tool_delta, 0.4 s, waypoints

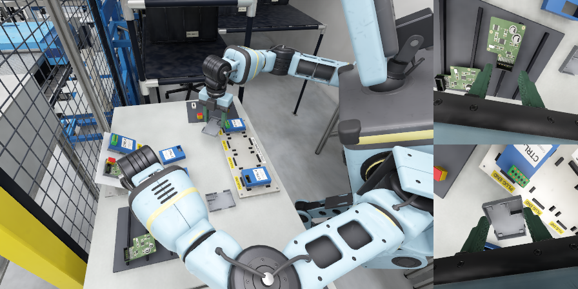R 10 532 667, -1 100 0, 91 1 -42, 58. L -122 570 297, 12 99 -1, 94 -11 31, 44. Base. Camera 624, 2 70 71, 100 -3 0

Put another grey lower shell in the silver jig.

R500536499500500407491 L500500500500500500500 B500500500
